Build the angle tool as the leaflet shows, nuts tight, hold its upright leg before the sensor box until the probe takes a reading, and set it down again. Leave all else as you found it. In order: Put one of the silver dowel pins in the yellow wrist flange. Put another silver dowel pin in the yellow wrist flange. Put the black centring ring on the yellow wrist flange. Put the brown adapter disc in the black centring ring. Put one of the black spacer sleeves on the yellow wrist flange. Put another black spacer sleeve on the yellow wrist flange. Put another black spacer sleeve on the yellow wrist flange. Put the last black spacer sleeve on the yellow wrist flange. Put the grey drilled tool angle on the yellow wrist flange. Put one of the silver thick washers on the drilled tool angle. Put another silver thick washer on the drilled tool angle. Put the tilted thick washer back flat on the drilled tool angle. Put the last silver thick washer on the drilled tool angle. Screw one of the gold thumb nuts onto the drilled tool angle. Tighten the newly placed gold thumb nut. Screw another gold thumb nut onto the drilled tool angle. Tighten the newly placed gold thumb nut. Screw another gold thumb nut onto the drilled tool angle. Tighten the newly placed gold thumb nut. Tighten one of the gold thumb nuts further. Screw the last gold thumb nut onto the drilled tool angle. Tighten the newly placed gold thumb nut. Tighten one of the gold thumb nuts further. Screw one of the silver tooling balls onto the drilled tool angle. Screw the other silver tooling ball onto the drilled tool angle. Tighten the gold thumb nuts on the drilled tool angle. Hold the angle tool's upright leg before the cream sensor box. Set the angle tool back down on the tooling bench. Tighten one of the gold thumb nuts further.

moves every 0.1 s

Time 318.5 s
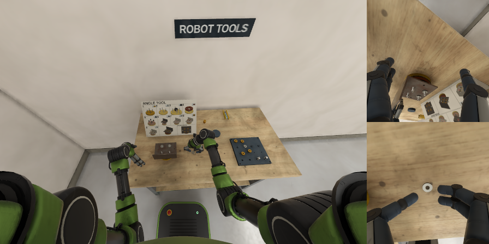C551 R517716350501600500600500503034t500474630i512525630m488525631e550656265 L422698334522597514449500586126t500575645i512426647m488426647e448658232 E500552

R500518499
R501513499
R501509499
hold
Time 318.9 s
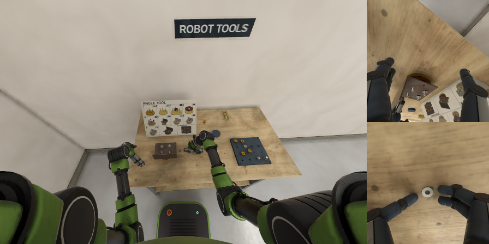C551 R517721350501600500600499503034t500474630i512525630m488525631e550656266 L422698334522597513449500586126t500575645i512426647m488426647e448658232 E500552

R500502500
hold
hold
hold
R500501499
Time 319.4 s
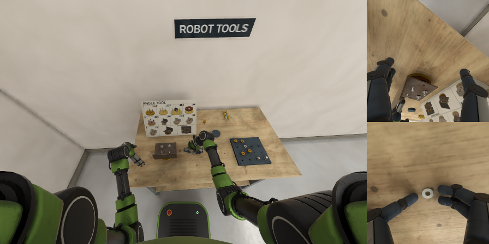C551 R517721350500600500600500503034t500474630i512525630m488525631e550656266 L422698334522597513449500586126t500575645i512426647m488426647e448658232 E500552

R500503499
R500504499
R500505499
Rt500499500
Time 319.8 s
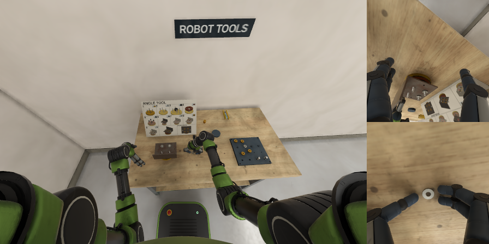C551 R517722350500600500600500503033t500475629i512525630m488525631e550656266 L422698335522597514449500586126t500575645i512426647m488426647e448658232 E500552

Rt500498501
hold
Rt500497502
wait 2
R500502499t500503501i500495500m500495500
hold
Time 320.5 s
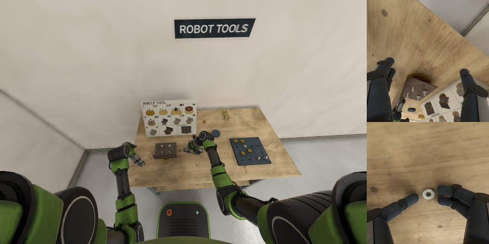C551 R517722350500600500600500503030t500476628i512523630m488523630e550656267 L422698335522597514449500586126t500575645i512426647m488426647e448658232 E500552

Rt500503501i500495500m500495500
Rt500504501i500495500m500495500
Ri500495500m500495500
Rt500504501i500495500m500495500
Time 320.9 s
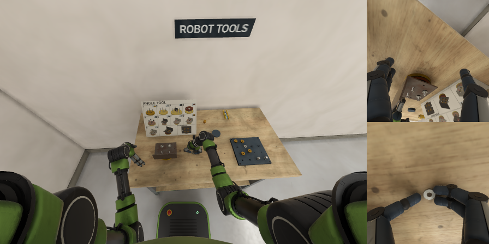C551 R517722350500600500600500503020t500480629i512517630m488517630e550656266 L422698334522597514449500586126t500575645i512426647m488426647e448658232 E500552

R502502498t500504501i500495500m500495500
Rt500504501i500495500m500495500
Rt500504501i500495500m500495500
Rt500499501i500498500m500498500
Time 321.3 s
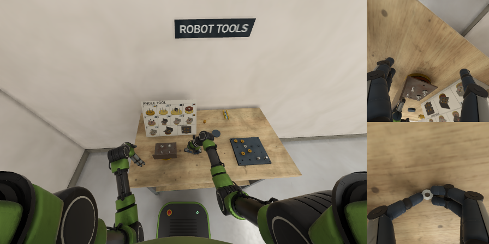C551 R517722350500600500600500503013t500483629i512513631m488513631e550656266 L422698334522597514449500586126t500575645i512426647m488426647e448658232 E500552

Rt500501499i500499499m500499499
Rt500502498i500498498m500498498
hold
Rt500503499
Rt500503500
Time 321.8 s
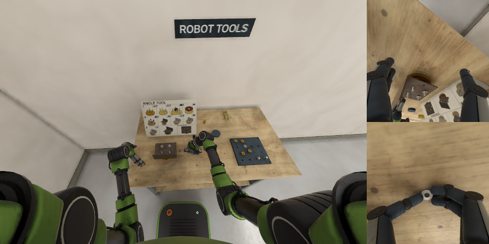C551 R517722350500600500600500503012t500483628i512512630m488513630e550656266 L422698334522597513449500586126t500575645i512426647m488426647e448658232 E500552

hold
R501500498
R501499498
R501496499
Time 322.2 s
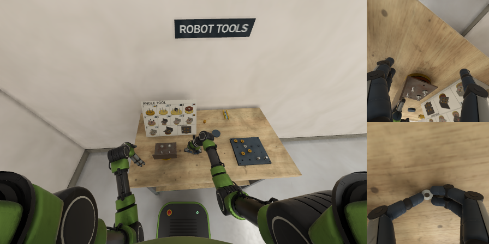C551 R517722350500600500600500503011t500485628i512513630m488513630e550656266 L422698334522597514449500586126t500575645i512426647m488426647e448658232 E500552

R501492499
R501489499
R501486499
R501486499t500502499
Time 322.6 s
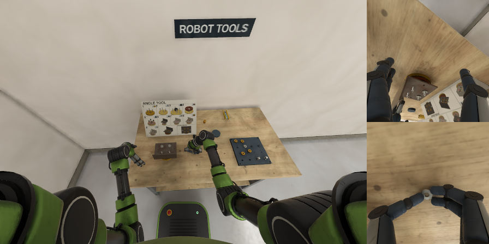C551 R517719350500600500600500503011t500485628i512512630m488512630e550656266 L422698334522597513449500586126t500575645i512426647m488426647e448658232 E500552

R501486500m500498500
R500489500i500498500
hold
R500496499t500503499
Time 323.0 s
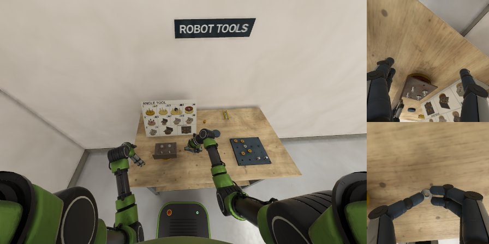C551 R517716350500600500600500503010t500485628i512512630m488512630e550656266 L422698334522597513449500586126t500575645i512426647m488426647e448658232 E500552

Ri500498499m500498499
hold
hold
R500496499
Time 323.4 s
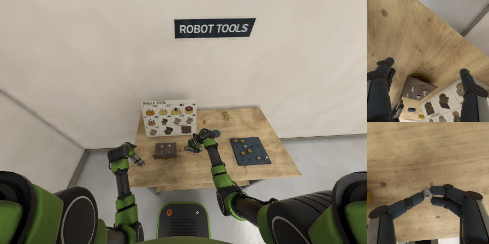C551 R517715350500600500600500503010t500485629i512512630m488512631e550656266 L422698334522597513449500586126t500575645i512426647m488426647e448658232 E500552

R499491499
R497484499
R494478498
R490473497
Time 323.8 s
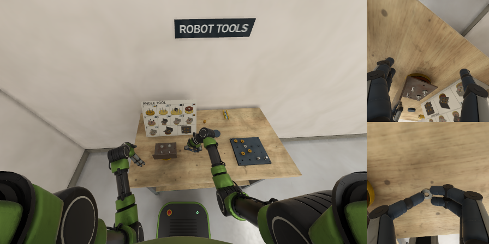C551 R516712350500600500600500503010t500485629i512512630m488512630e550656265 L422698334522597513449500586126t500575645i512426647m488426647e448658232 E500552

R486470496500499500500
R479471496
R471474496
R462479495
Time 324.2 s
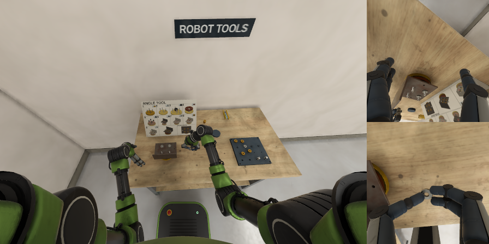C551 R510703349501600500600499504009t500485629i512512630m488512630e548656266 L422698334522597513449500586126t500575645i512426647m488426647e448658232 E500552

R457484494
R454490493500499501500
R452495492i500498499m500498499
R452498492i500498500m500498500
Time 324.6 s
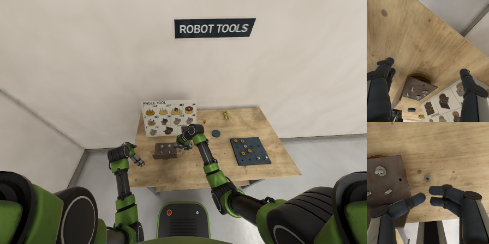C551 R497699347501600500600499505006t500487628i512510629m488510630e545655268 L422698334522597513449500586126t500575645i512426647m488426647e448658232 E500552

R452501492t500503502i500496501m500496501
R456503493
R460505494t500503502i500496501m500496501
R467507496t500504500i500497500m500497500
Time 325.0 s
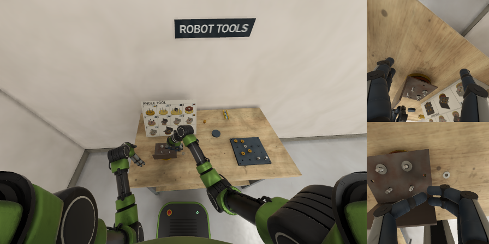C551 R482700345500600500600500505000t500490630i512506631m488506631e540654270 L422698334522597513449500586126t500575645i512426647m488426647e448658232 E500552

R474508497t500501500i500499500m500499500
R483508498t500503498i500498499m500498499
R490508498t500503498i500497499m500497499
hold
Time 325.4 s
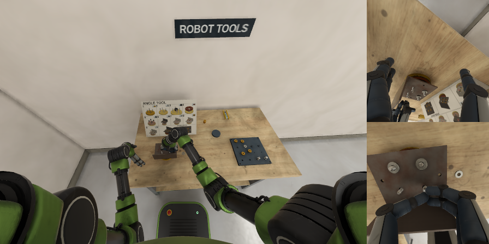C551 R475702345500600500600500505000t500493628i512504630m488504630e537653272 L422698334522597513449500586126t500575645i512426647m488426647e448658232 E500552

Rt500502499i500498499m500498499
R500501499t500502499
hold
hold
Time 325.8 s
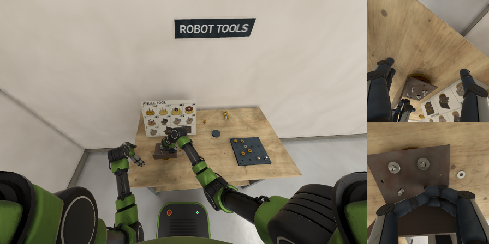C551 R474703345500600500600500505000t500494628i512503630m488503630e537653272 L422698334522597514449500586126t500575645i512426647m488426647e448658232 E500552

Rm500498499
R501499499
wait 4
R501499499
hold
hold
R505496501500499500500t500500499i500500499m500501500
R509493503500498500500t500493501i500508501m500508501
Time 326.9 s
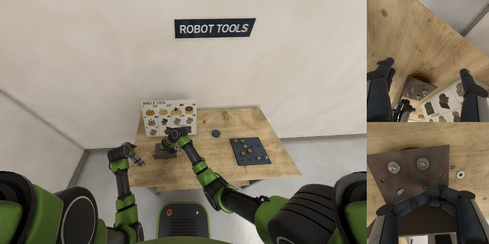C551 R475703345500600500600500505000t500493628i512504630m488504630e537653272 L422698334522597513449500586126t500575645i512426647m488426647e448658232 E500552

R516492505500494500500t500486501i500516501m500515501
R521493507500490500500t500485502i500517501m500517501
R528495509500484500500m500512500
R533496511500480500500t500495500
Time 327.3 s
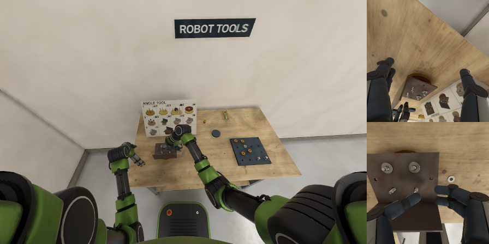C551 R480701347500600500599500514023t500479630i512520631m488519631e538652273 L422698334522597514449500586126t500575645i512426647m488426647e448658232 E500552

R535499511500477500500
R534502511500476500500
R531506508500475500500
R527510506500475500500
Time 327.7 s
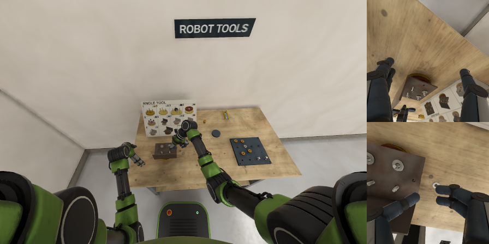C551 R492702351500600500591500542027t500477629i512522631m488522631e540651277 L422698334522597514449500586126t500575645i512426647m488426647e448658232 E500552

R523512503500475499500
R521514502500475499500
R520515501500475499500
R519515501500475500500
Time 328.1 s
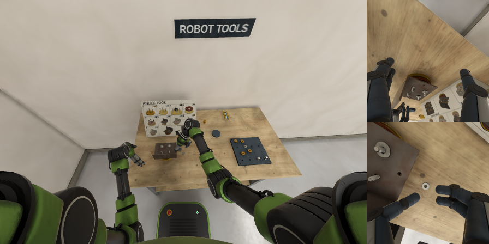C551 R498706352500600501576500565027t500477629i512522631m488522631e541650281 L422698334522597514449500586126t500575645i512426647m488426647e448658232 E500552

R514515499500475500500
R509516496500475500500
R503516494500477500500
R498516492500479500500
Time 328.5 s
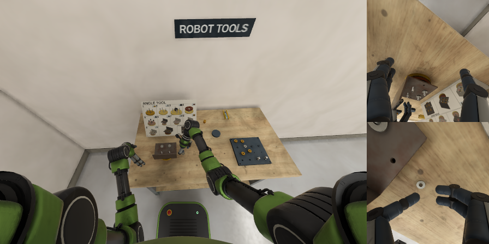C551 R501712351500600500556500583027t500477629i512522631m488522631e540648284 L422698334522597513449500586126t500575645i512426647m488426647e448658232 E500552

R496515491500482499500
R495515492500484500500
R496514493500486500500
R497513495500489500500
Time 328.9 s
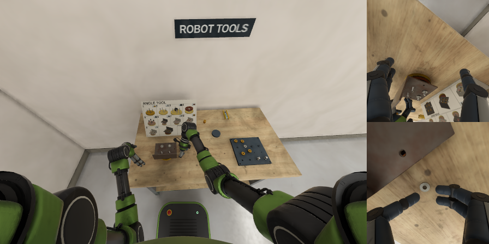C551 R500716349500600500542500591027t500477629i512522631m488522631e538647285 L422698334522597514449500586126t500575645i512426647m488426647e448658232 E500552

R498510496500491500500
R498508498500494500500
hold
hold
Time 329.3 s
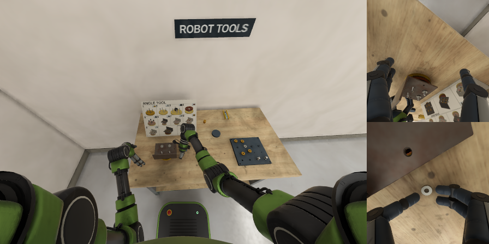C551 R499719348500600500535500594027t500477629i512522631m488522631e537647286 L422698334522597513449500586126t500575645i512426647m488426647e448658232 E500552

hold
R501500499
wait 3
R501500499
R500502499
R500504498
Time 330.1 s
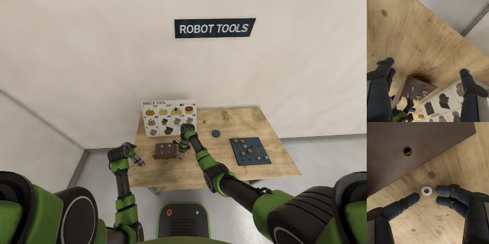C551 R499720348500600500535500594027t500477629i512522631m488522631e537647286 L422698334522597513449500586126t500575645i512426647m488426647e448658232 E500552

R500506498
R500507498
R499507499
R499505499
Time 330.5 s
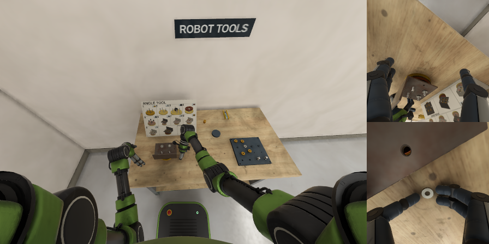C551 R499722348500600500534500594027t500478629i512522631m488522631e537646286 L422698334522597514449500586126t500575645i512426647m488426647e448658232 E500552

R500504500
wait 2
R500503500t500498502
Rm500501500
Ri500501500
Rt500498503
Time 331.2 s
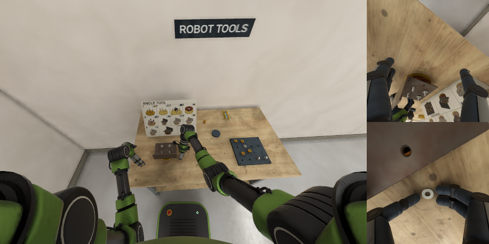C551 R498722348500600500534501594027t500478628i512522630m488522630e536646287 L422698335522597514449500586126t500575645i512426647m488426647e448658232 E500552

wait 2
Rt500503501i500495500m500495500
Rt500504501
Ri500495500m500495500
Rt500504501i500495500m500495500
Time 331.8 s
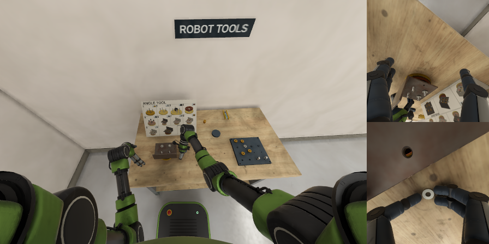C551 R498722348500600500534501594020t500481628i512518630m488518630e536646288 L422698335522597514449500586126t500575645i512426647m488426647e448658232 E500552

Rt500503501i500495500m500495500
Rt500503501i500495500m500495500
Rt500503501i500495500m500495500
Rt500499501i500499500m500499500
Rt500501500i500499499m500499499
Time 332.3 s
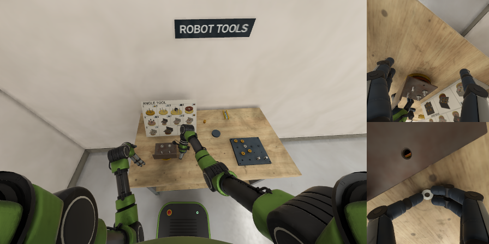C551 R498722348500600500534500594013t500483628i512513631m488513631e536646287 L422698335522597514449500586126t500575645i512426647m488426647e448658232 E500552

Rt500502499i500498498m500499498
Rm500498499
hold
Rt500502500
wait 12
R501501499
R501499499
R501497499
R501494499
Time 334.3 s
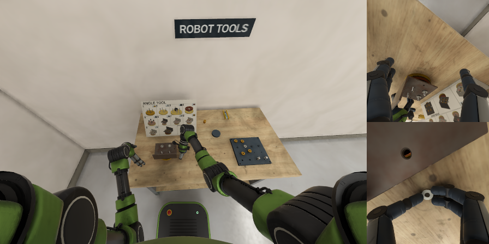C551 R498722348500600500534500594012t500484628i512513630m488513630e537646287 L422698334522597513449500586126t500575645i512426647m488426647e448658232 E500552

R501493498i500497499m500497499
R501494498t500502499
hold
hold
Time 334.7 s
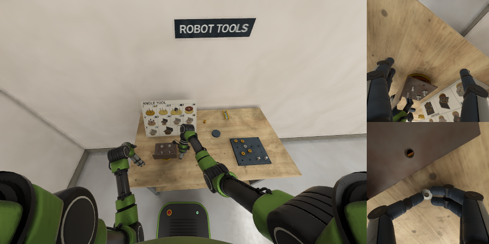C551 R498720348500600500535500594011t500484628i512512630m488512630e537647286 L422698334522597513449500586126t500575645i512426647m488426647e448658232 E500552

Rt500502499
hold
Rm500499499
hold
hold
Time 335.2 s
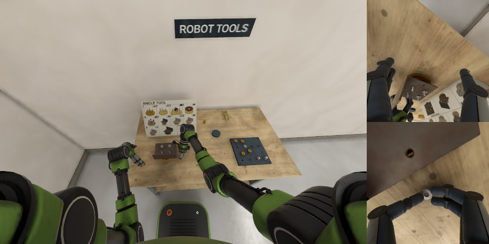C551 R498720348500600500535500594011t500484628i512512630m488512630e537647286 L422698334522597513449500586126t500575645i512426647m488426647e448658232 E500552

Ri500499500
Rm500499500
hold
hold
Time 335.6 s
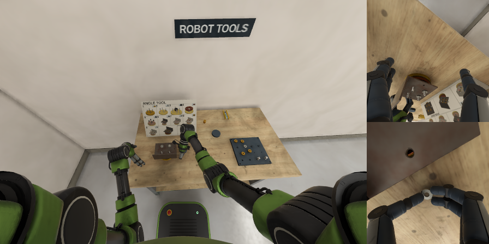C551 R498720348500600500535500594011t500484628i512513630m488512630e537647286 L422698334522597513449500586126t500575645i512426647m488426647e448658232 E500552

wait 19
Ri500498499
hold
hold
hold
hold
hold
hold
hold
hold
hold
hold
hold
hold
hold
hold
hold
hold
R501499500500501500500
R503498501500503500500
R505498502500505500500
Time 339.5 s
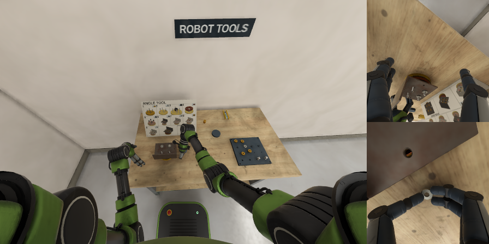C551 R499720348500600500536500593011t500484628i512513630m488512631e537647286 L422698334522597513449500586126t500575645i512426647m488426647e448658232 E500552

R506499502500508500500
R507499502500511500500
R507499502500513500500
R507498503500514500500
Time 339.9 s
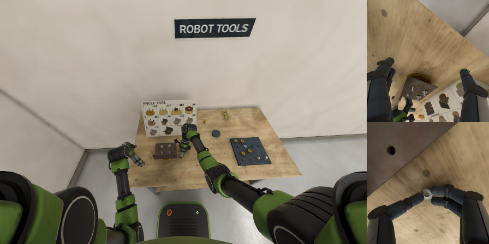C551 R501720349500600500547500589011t500484628i512513630m488512631e538647285 L422698334522597513449500586126t500575645i512426647m488426647e448658232 E500552

R506498503500514500500
R505498503500515500500
R505497502501515500500
R505497501501515500500
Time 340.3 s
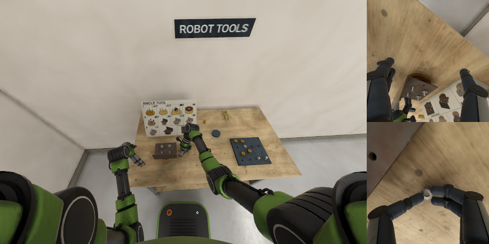C551 R502719350500600500560500580011t500484628i512513630m488512631e540648284 L422698334522597513449500586126t500575645i512426647m488426647e448658231 E500552

R505498500500515500500
R504498500500515500500
R504498500500515500500
R504497500500515500500
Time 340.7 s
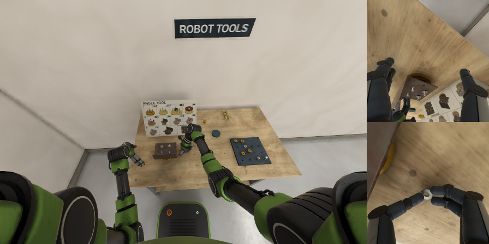C551 R503719351500600500572500569011t500484628i512513630m488512631e542650282 L422698334522597513449500586126t500575645i512426647m488426647e448658232 E500552

R504498500500515500500
R504497500501515500500
R503497501501514500500
R503497500500513501500
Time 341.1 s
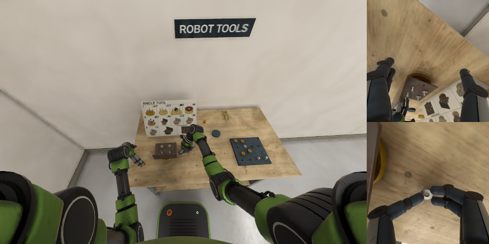C551 R505718351501600500583499556011t500484628i512513630m488512631e543651279 L422698334522597513449500586126t500575645i512426647m488426647e448658232 E500552

R503498500500511501500
R503498500500509500500
R503499500501507500500
R502499500
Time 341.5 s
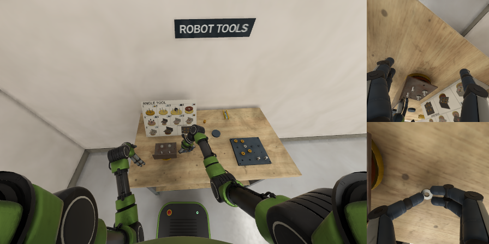C551 R505718351500600500588500548011t500484628i512513630m488512631e544652277 L422698334522597513449500586126t500575645i512426647m488426647e448658232 E500552

hold
hold
hold
R500497499500501500500
R500494498i500497498m500499500
